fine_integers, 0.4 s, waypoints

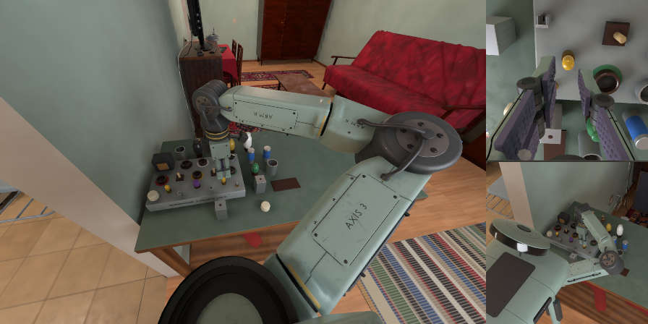R 606 -13 119, 0 -1 -100, 100 6 0, 22. Base. Camera 236 -14 529, 69 -13 -71, -18 -98 0
60627,-1287,11868,21480,22873,-138,2209,0,0,0

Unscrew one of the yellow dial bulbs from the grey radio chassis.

60707,-1154,7743,22150,22255,15,2209,-17,16,1
